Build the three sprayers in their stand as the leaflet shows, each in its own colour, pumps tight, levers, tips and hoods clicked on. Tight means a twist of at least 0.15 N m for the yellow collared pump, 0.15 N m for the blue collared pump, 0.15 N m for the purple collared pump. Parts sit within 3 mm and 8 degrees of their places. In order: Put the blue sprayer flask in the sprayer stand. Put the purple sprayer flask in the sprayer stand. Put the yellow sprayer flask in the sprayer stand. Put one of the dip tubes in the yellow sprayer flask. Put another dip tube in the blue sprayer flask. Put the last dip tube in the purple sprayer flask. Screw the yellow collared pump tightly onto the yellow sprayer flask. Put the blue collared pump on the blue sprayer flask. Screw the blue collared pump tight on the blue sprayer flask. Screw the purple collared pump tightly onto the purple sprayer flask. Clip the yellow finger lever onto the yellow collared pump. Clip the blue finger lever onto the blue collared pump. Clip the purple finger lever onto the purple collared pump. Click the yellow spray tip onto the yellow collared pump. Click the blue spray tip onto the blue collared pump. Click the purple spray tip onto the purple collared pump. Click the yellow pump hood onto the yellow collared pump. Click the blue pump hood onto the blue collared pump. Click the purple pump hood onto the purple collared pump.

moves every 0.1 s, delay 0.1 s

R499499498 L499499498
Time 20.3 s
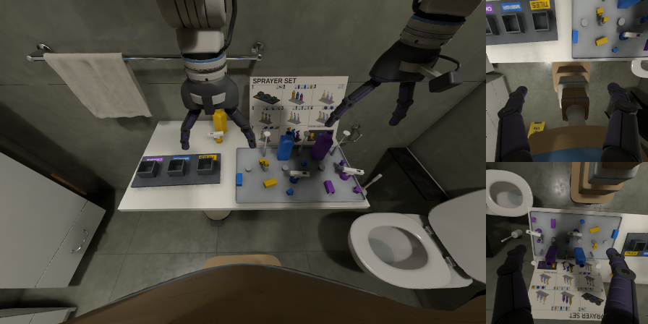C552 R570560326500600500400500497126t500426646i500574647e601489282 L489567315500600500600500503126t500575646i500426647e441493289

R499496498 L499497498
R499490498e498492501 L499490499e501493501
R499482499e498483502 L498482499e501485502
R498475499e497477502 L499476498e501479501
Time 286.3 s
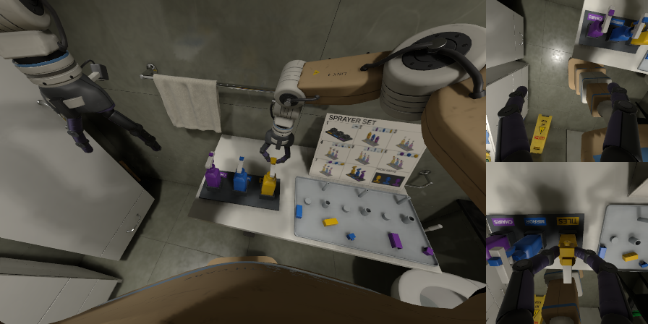C552 R532623348498600501597502477017t500483645i500517646e566529310 L436567314500600500600500503126t500575646i500426647e399487273

R501498498
R501494499
R501491499
R501489498
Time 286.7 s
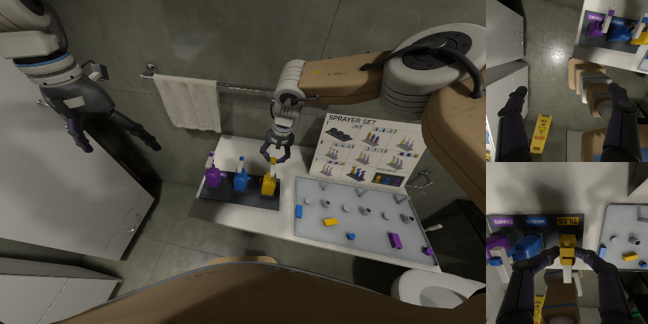C552 R532622348498600501597502477017t500483645i500516646e566529310 L436568314500600500600500503126t500575646i500426647e399487273

R502492498
hold
hold
hold
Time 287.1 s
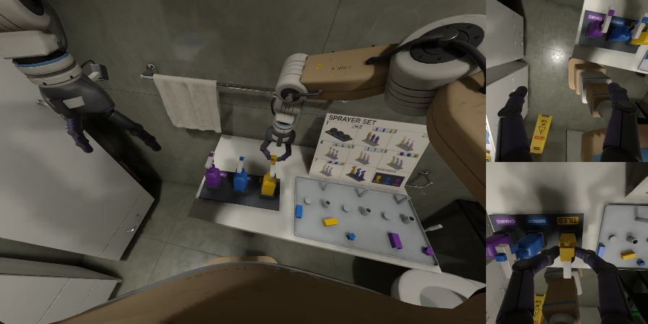C552 R532619348498600501597502477017t500483645i500516646e567527309 L436567314500600500600500503126t500575646i500426647e399487273

hold
R501491498t500516493i500477490
R501484498
R501482497
R502484494
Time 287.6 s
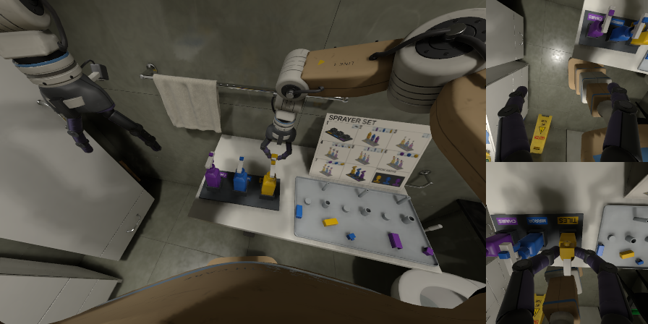C552 R532616348498600501597502477017t500483645i500517646e567525309 L436567314500600500600500503126t500575646i500426647e399487273

R504489490
R506493488500500501500e512491498
R506497490500500507500
R504498495502500513500
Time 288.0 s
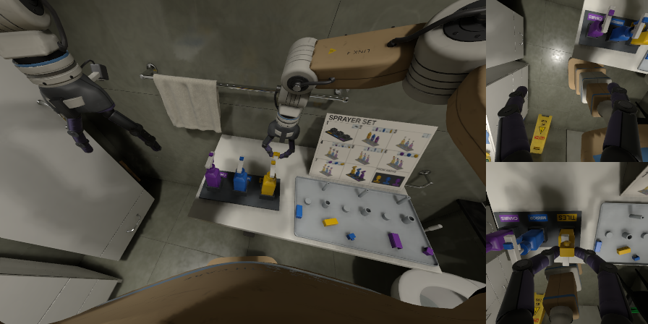C552 R533612345498600501597502477017t500483645i500517646e571521308 L436567314500600500600500503126t500575646i500426647e399487273

R504499497503500516500
R503499498503500516500
R502498499501500510500
hold
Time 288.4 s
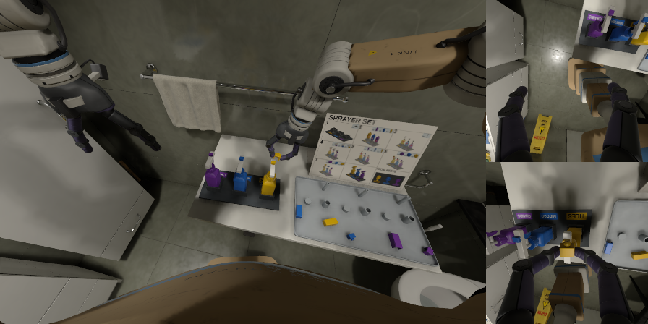C552 R533612344478597505595523478017t500483645i500517646e588522307 L436567314500600500600500503126t500575646i500426647e398487273

R499499499500500501500
hold
hold
R501498498
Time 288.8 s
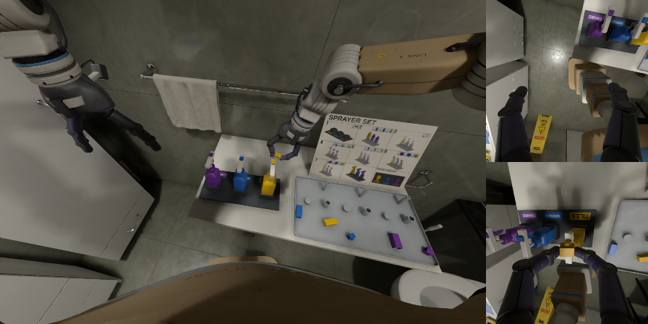C552 R533612344474597505594526478017t500483645i500517646e590523307 L436567314500600500600500503126t500575646i500426647e399487273

hold
hold
R501502503499499500500
R502506508497497500500
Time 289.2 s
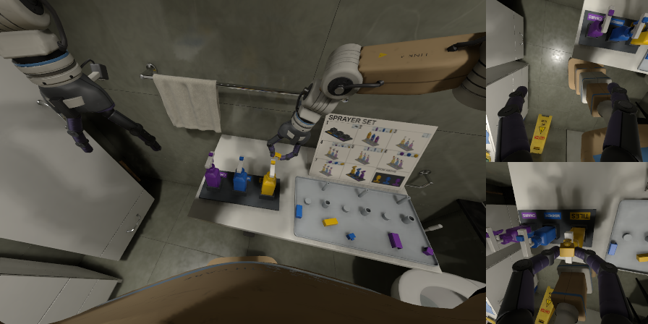C552 R533612344474597505594526478017t500483645i500517646e590523307 L436567314500600500600500503126t500575646i500426647e398487273

R503507510496497500500
R502507509497497501500
R501508504
R501508500500500500500
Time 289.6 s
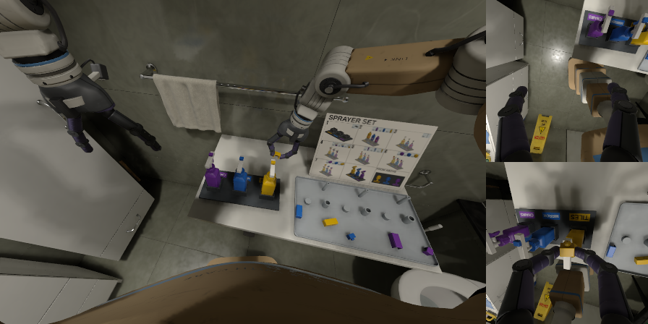C552 R534615348474596499595526481017t500483645i500517646e586526308 L436567314500600500600500503126t500575646i500426647e399487273

R501506499
R501504498
R499502499
R497500499
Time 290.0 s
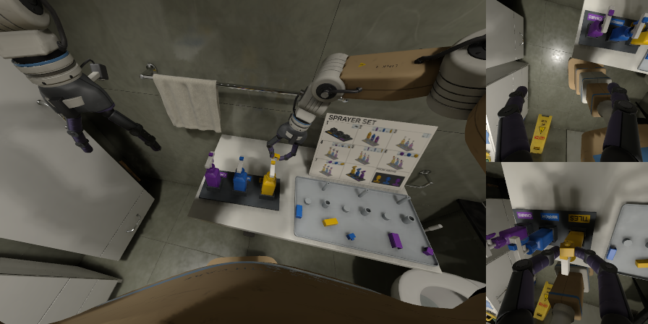C552 R534618349474597499595525481017t500483645i500517646e585528309 L436567314500600500600500503126t500575646i500426647e398487273

R496499499
R496498499500500499500
R496499499499500493500
R496501499498500487500
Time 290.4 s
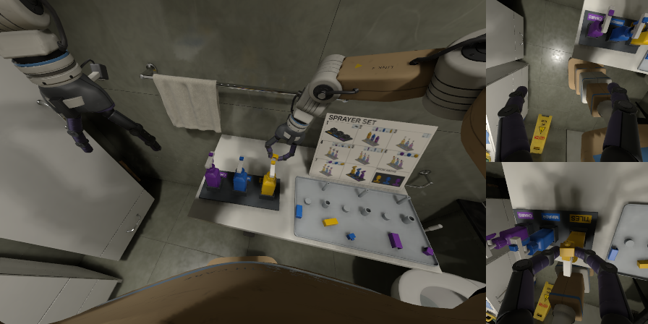C552 R533618349474597499595525481017t500483645i500517646e583528309 L436567314500600500600500503126t500575646i500426647e398487273

R496502499497500484500
R497501499497500485500
R499501498499500490500
R501502497
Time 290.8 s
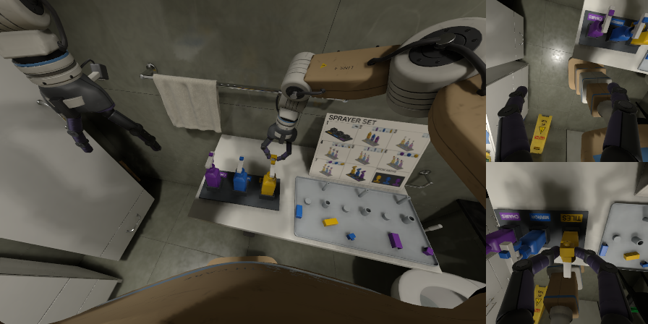C552 R532619349494600494598505480017t500483645i500517646e566528309 L436567314500600500600500503126t500575646i500426647e399487273

hold
R503500498
hold
hold
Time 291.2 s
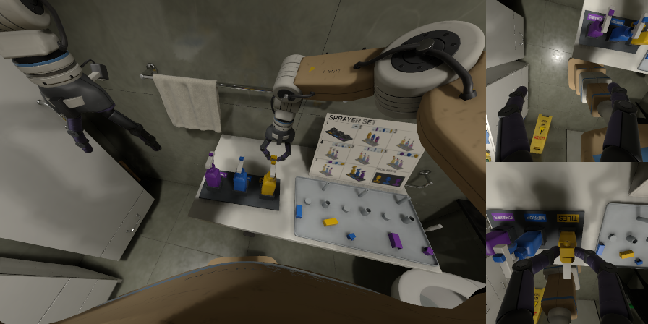C552 R532620349497600495598501480017t500483645i500517646e563528309 L436567314500600500600500503126t500575646i500426647e399487273

R500501495503500499500
R500504493505500499500
R500506495504500499500
R501508497502500500500
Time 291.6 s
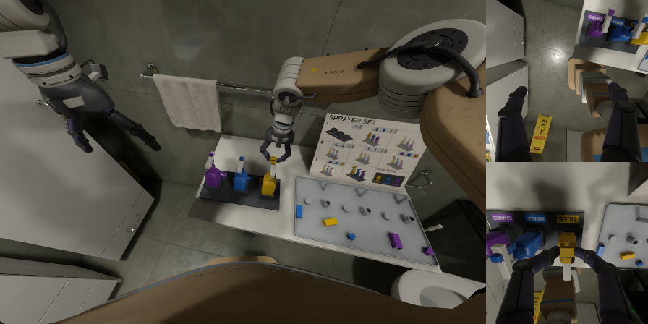C552 R532621348499600498598501480017t500483645i500517646e565528309 L436567314500600500600500503126t500575646i500426647e399487273

R501505499
R501503498
R501498498
R502493499
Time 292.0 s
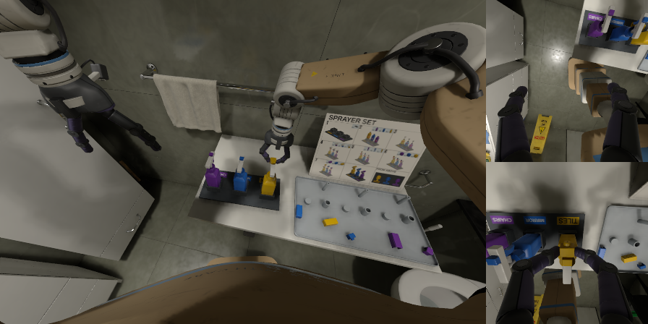C552 R531623348499600500598501480017t500483645i500517646e565529310 L436567314500600500600500503126t500575646i500426647e399487273

R502490499
R501488499
R501492498
R501496498
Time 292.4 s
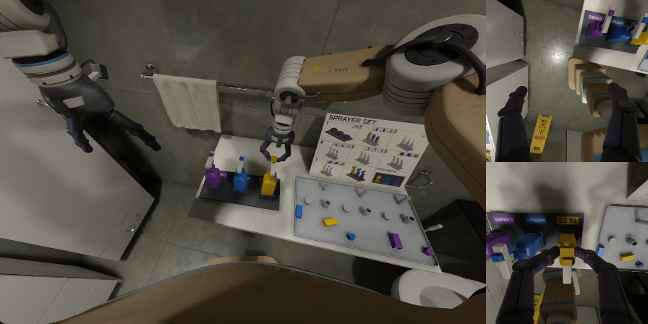C552 R532620348499600500598501480017t500483645i500517646e566527309 L436567314500600500600500503126t500575646i500426647e399487273

hold
hold
hold
R501501499t500520491i500471486
R501504498t500521490i500470485
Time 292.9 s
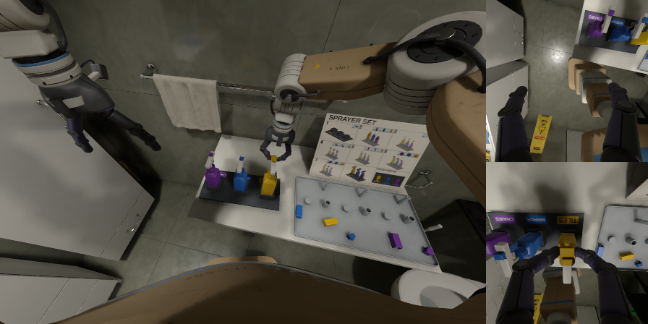C552 R532619348499600500598501480017t500483645i500517646e566526309 L436567314500600500600500503126t500575646i500426647e399487273

R501505498
R501504498t500516493i500476490
Rt500505498i500492497
Rt500499500i500501500
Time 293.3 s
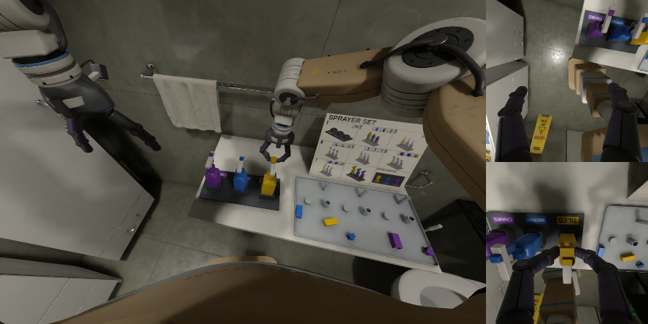C552 R532622348499600500598501480017t500483645i500517646e565528309 L436567314500600500600500503126t500575646i500426647e399487273

Rt500497500i500503500
Rt500495500i500505500
R501499499
Rt500498500
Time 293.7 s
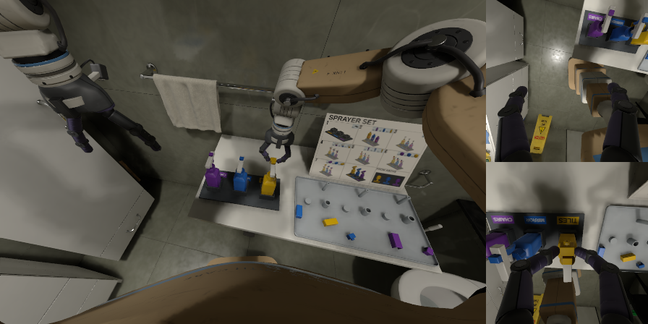C552 R532622348499600500598501480024t500480645i500520647e565528309 L436567314500600500600500503126t500575646i500426647e399487273

hold
R501497498t500499500i500501500
R501488498
R503478497500502500500t500498501i500502500
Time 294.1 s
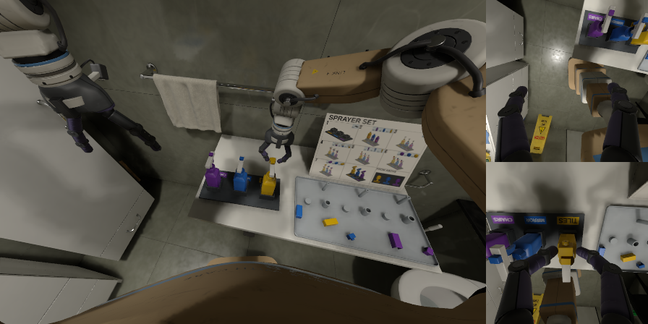C552 R531622348499600500598501480029t500477645i500523647e565528309 L436567314500600500600500503126t500575646i500426647e399487273

R509476492500508500500
R518481486500517500500
R526490479499525500500
R533500475499532500500
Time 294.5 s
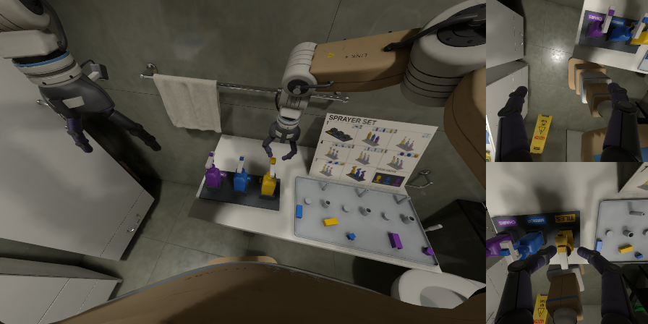C552 R535613345499600501595501468032t500475646i500524647e572522309 L436567314500600500600500503126t500575646i500426647e399487273

R538512471499537499500
R540522469499539499500
R541528468499542500500
R542529467499543500500
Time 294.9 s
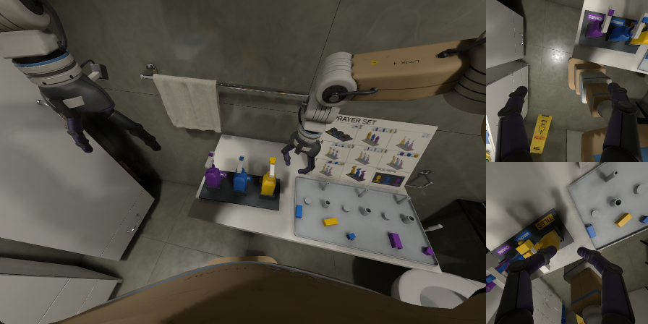C552 R550618334499600501567501426033t500475646i500525647e591526307 L436567314500600500600500503126t500575646i500426647e398487273

R543530466499544500500
R543531465499545499500e541522482
R543531465499545499500e537520478
R541529467499543500500
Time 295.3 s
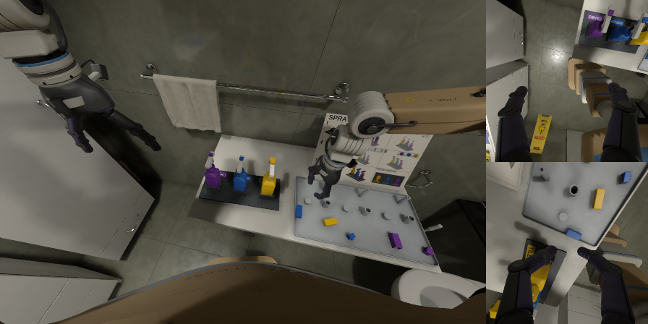C552 R568632320499600500508500400033t500475646i500525647e610536300 L436568314500600500600500503126t500575646i500426647e398488273

R543530466499544500500
R543530466500544499500
R542530466500544499500
R541529468500542500500
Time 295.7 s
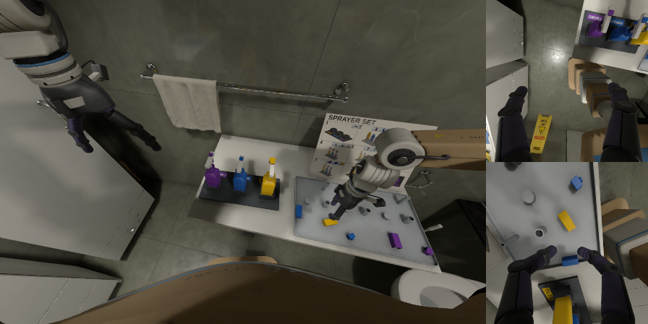C552 R586645306500600500446500416033t500475646i500525647e626545287 L436567314500600500600500503126t500575646i500426647e398488273

R536526471500538500500
R531522474500533500500
R523515481501524500500
R516510487501516499500
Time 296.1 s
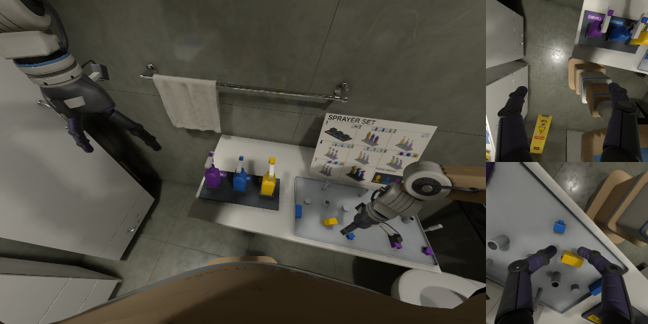C552 R601657294500600499409499458033t500475646i500525647e635551272 L435567314500600500600500503126t500575646i500426647e398488274

R507504493500508499500
hold
hold
hold
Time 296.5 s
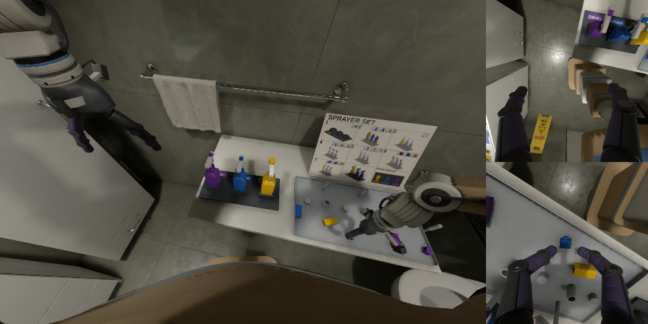C552 R606660291500600500404500473033t500475646i500525647e637551268 L435568314500600500600500503126t500575646i500426647e398488274

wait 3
R498498500
hold
hold
R499499499
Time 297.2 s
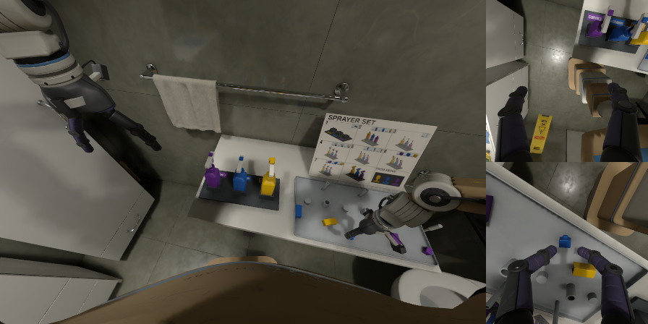C552 R605660291500600500404500472033t500475646i500525647e637551268 L435567314500600500600500503126t500575646i500426647e398488274

hold
R499503499500501500500
R500512500501503501500e496505506
R501517501
R501517501
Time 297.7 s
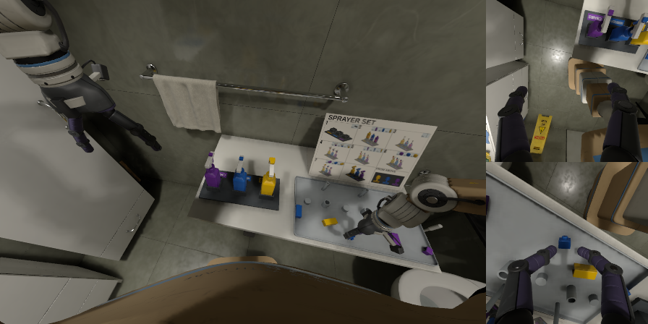C552 R605662291500600500403500474033t500475646i500525647e636552269 L436567314500600500600500503126t500575646i500426647e398488274

R500513499
hold
hold
hold
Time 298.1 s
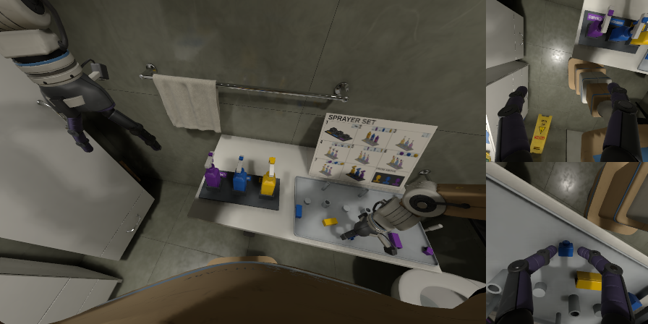C552 R606668291499600500403500475033t500475646i500525647e635555271 L435567314500600500600500503126t500575646i500426647e398487274

Rt500506500i500495500
hold
Rt500506500i500495500
Rt500506500i500495500
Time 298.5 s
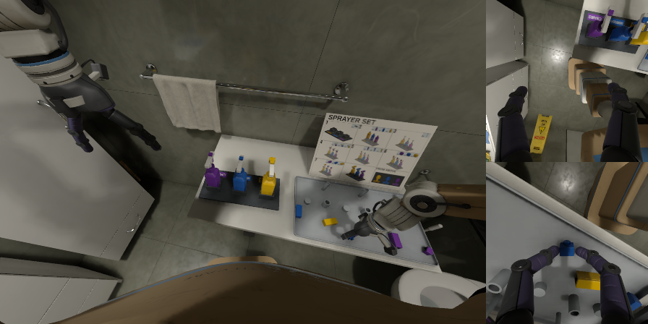C552 R606668291499600500403500475024t500481646i500521647e635555271 L435567314500600500600500503126t500575646i500426647e398487274

Rt500506500i500495500
Rt500504498i500495498
Rt500509496i500486495
Rt500514493i500477490
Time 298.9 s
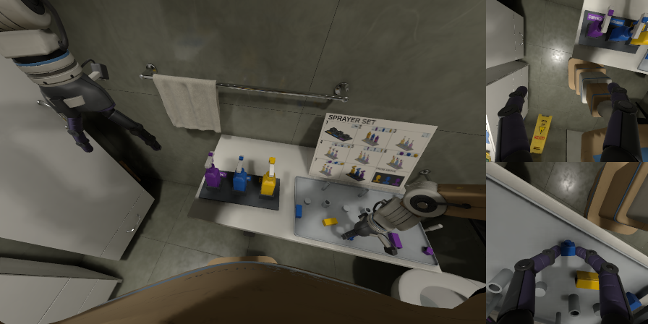C552 R606668291499600500403500475019t500483647i500519647e635555271 L435567314500600500600500503126t500575646i500426647e398487274

Rt500516493i500475489
Rt500516493
Rt500516493
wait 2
R497488500500498500500
R493478503500495500500
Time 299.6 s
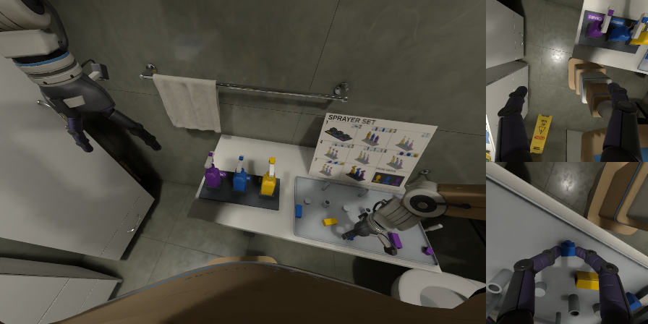C552 R606668291499600500403500475017t500484646i500518646e635555271 L435567314500600500600500503126t500575646i500426647e398487274

R484473511500486500500
R474472518500476499500
R465470525500467499500
R459468529500461500500e474486540
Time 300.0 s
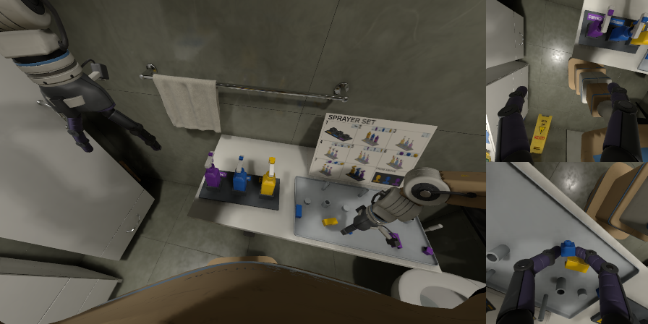C552 R599658296499600501410500456017t500484646i500518646e634551274 L435567314500600500600500503126t500575646i500426647e398487274

R457467530499459500500
R457466530499459499500
R457467529500460500500
R458467529500460500500
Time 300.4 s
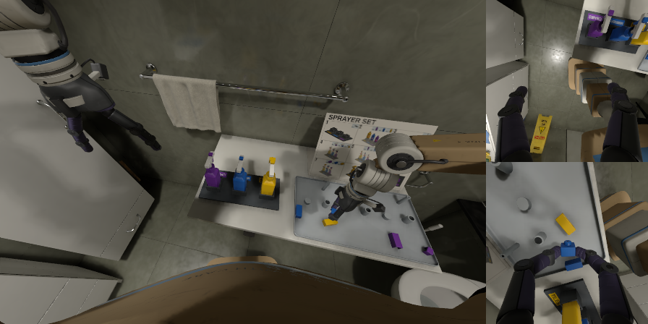C552 R582644309500600500450500413017t500484646i500518646e622544290 L436567314500600500600500503126t500575646i500426647e398487273

R458467529500459500500
R457466530500459500500
R457466530500459500500e455474522
R457466530500459500500e454473518
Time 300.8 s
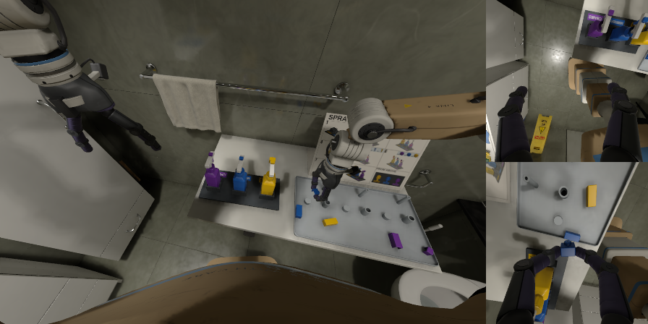C552 R565631322500600500507500400017t500484646i500518646e607536302 L436567314500600500600500503126t500575646i500426647e398487273

R458467530500460500500e452476514
R458469529500460500500e451479510
R462474526501463501500e453482506
R468481522501468501500e458488503
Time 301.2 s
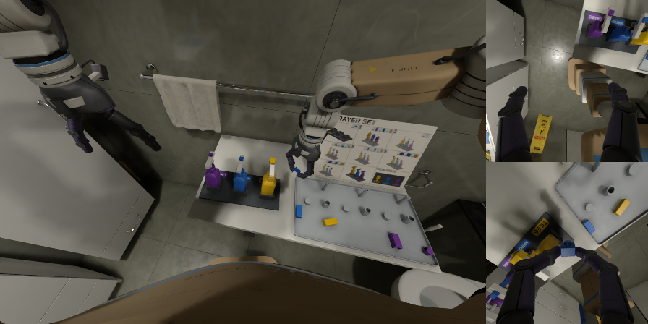C552 R547618335500600499562499422017t500484646i500518646e587525308 L436567314500600500600500503126t500575646i500426647e399487273

R476487517501475501500
R484493512501483500500
R492497506501491500500
R498498501
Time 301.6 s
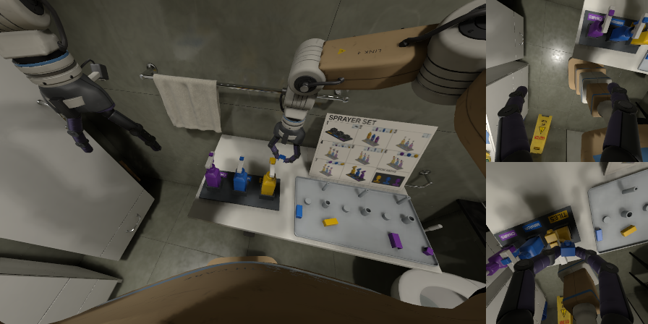C552 R536612343500600499587500450017t500484646i500518646e573521308 L436567314500600500600500503126t500575646i500426647e399487273

hold
hold
hold
hold
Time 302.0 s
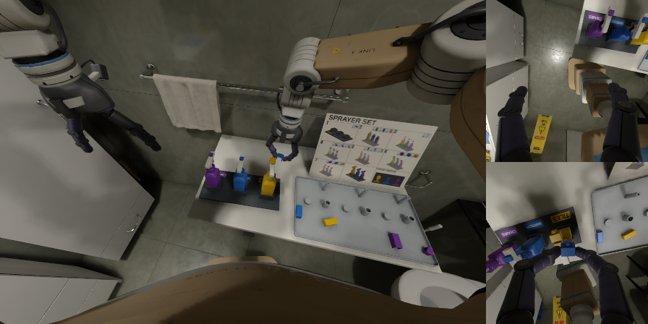C552 R535612344500600500588500453017t500484646i500518646e572521308 L436567314500600500600500503126t500575646i500426647e399487273

R502499498
R504500498
hold
hold
hold
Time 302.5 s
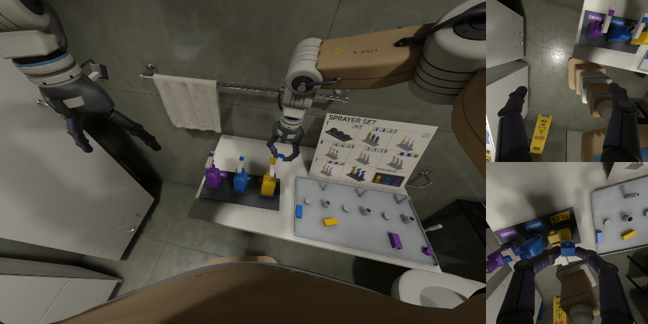C552 R536612344500600500588500452017t500484646i500518646e573521308 L436567314500600500600500503126t500575646i500426647e399487273

B500500502
B500500512
B501500529
B501500546
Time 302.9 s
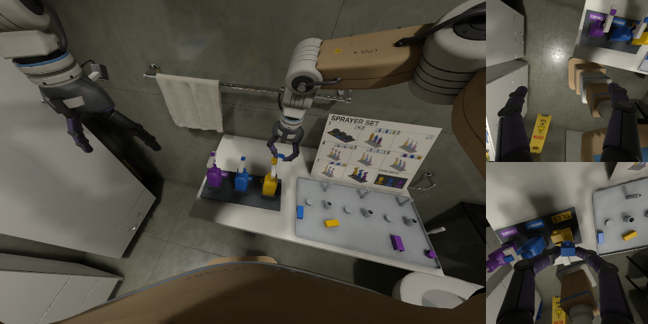C552 R536612344500600500588500452017t500484646i500518646e573521308 L436567314500600500600500503126t500575646i500426647e399487274

B502501558
B502501563
B501500561
B501500555
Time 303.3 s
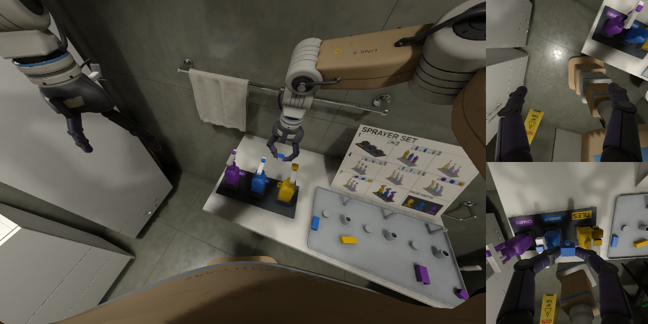C552 R536612344500600500588500452017t500484646i500518646e575521307 L436567314500600500600500503126t500575646i500426647e400487275

B501501542
B501501524
hold
hold
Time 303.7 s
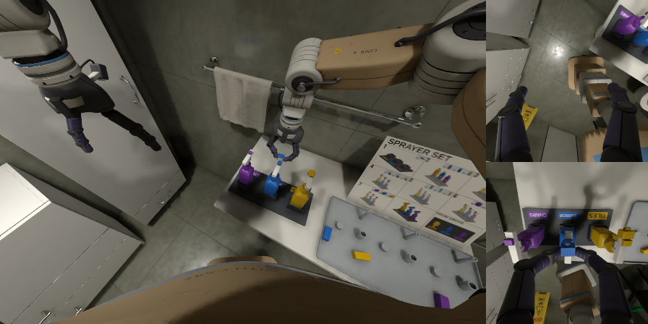C552 R536612344500600500588500452017t500484646i500518646e573521308 L436567314500600500600500503126t500575646i500426647e399487273

hold
hold
hold
R504499497503502506500
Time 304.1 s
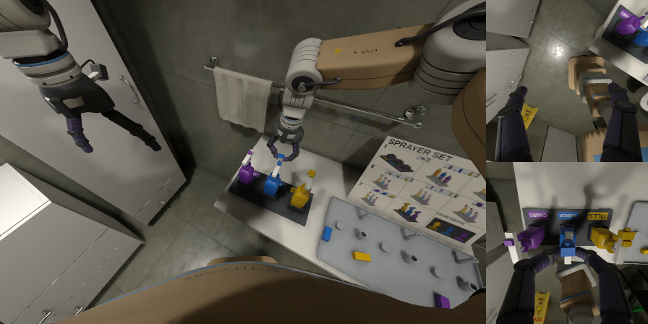C552 R536612344500600500588500452017t500484646i500518646e572521308 L436567314500600500600500503126t500575646i500426647e398487273

R508499496506503513500
R510499496507504515500
R508499496507504513500
R504499497504502508500
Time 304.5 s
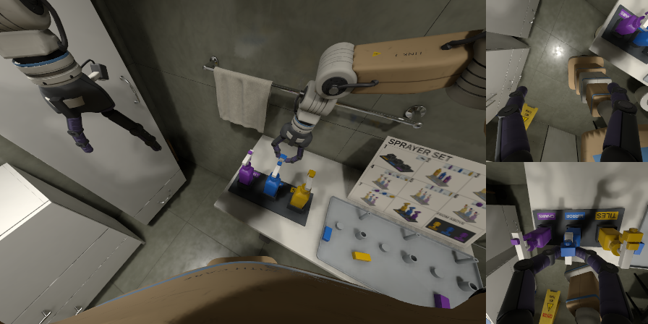C552 R538612343484598509584518449017t500484646i500518646e587523307 L436567314500600500600500503126t500575646i500426647e398487273

hold
hold
hold
hold
